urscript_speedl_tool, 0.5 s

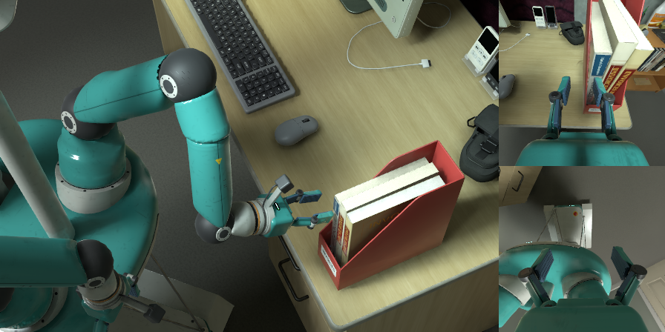R -294 1257 486, 0 100 0, -37 0 -93, 96. L 69 1301 729, 84 41 36, 40 0 -92, 40. Camera 1489, -4 84 54, 100 5 0

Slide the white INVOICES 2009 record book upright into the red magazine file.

speedl(in_tool([0.000, 0.000, 0.000, 0.00, 0.00, 0.00]), a=5) # right
rq_move(0) # right
speedl(in_tool([0.051, -0.012, -0.145, 0.01, -0.16, 0.00]), a=5) # left
rq_move(45) # left
